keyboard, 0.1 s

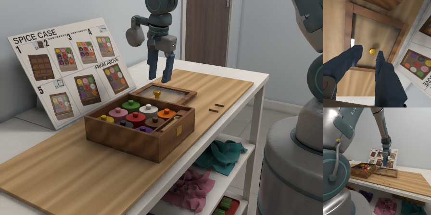R -27 362 1077, -11 99 9, -84 -14 52, 38. Base. Camera 1270, 0 41 91, 100 0 0

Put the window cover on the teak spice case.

> f7 w2
